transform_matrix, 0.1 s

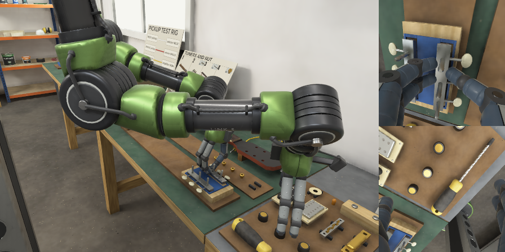R 424 -441 130, 0 0 -100, -72 -69 0, 126, tips 0 -75 146, 12 74 147, -12 74 147. L 437 -159 52, -26 -2 -97, 96 5 -26, 10, tips 0 13 144, 12 -14 146, -12 -13 147. Base. Camera 13 -708 505, 49 77 -42, 85 -53 2
right matrix: 0.690 -0.724 -0.004 0.424 -0.724 -0.690 0.000 -0.441 -0.002 0.003 -1.000 0.130; gripper: 0.126; thumb: 0.000 -0.075 0.146; index: 0.012 0.074 0.147; middle: -0.012 0.074 0.147
left matrix: -0.055 0.964 -0.261 0.437 0.998 0.052 -0.016 -0.159 -0.002 -0.262 -0.965 0.052; gripper: 0.010; thumb: 0.000 0.013 0.144; index: 0.012 -0.014 0.146; middle: -0.012 -0.013 0.147
base: 0.000 0.000 0.000

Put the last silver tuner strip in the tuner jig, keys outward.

right matrix: 0.690 -0.724 -0.005 0.425 -0.724 -0.690 0.000 -0.441 -0.003 0.004 -1.000 0.130
left matrix: -0.055 0.963 -0.262 0.438 0.998 0.051 -0.023 -0.162 -0.009 -0.263 -0.965 0.050; gripper: 0.000; thumb: 0.000 -0.004 0.136; index: 0.012 0.002 0.139; middle: -0.012 0.003 0.139
